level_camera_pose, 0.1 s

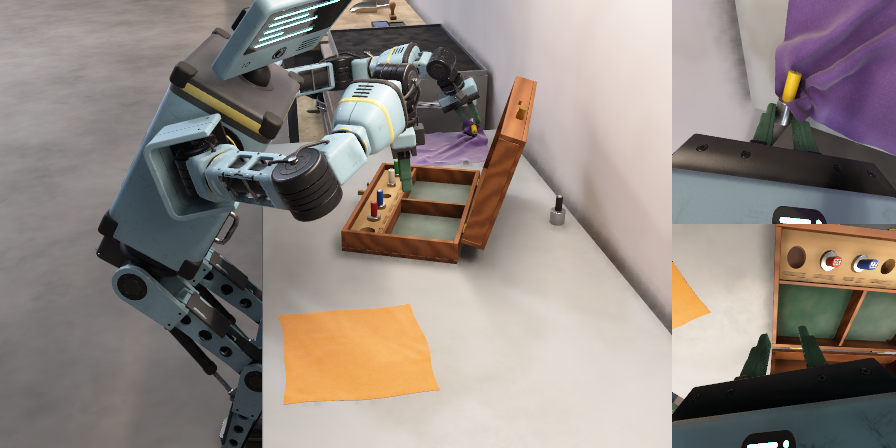R 119 622 1361, 10 99 0, -2 0 100, 40. L 371 749 2038, 47 87 12, -88 46 13, 23. Base. Camera 794, -2 47 88, 100 4 0
R530655590510599500498500600040 L593687759547587512412546513023 B500500500

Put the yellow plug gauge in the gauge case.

L595687756548587512412546515013 B500500509
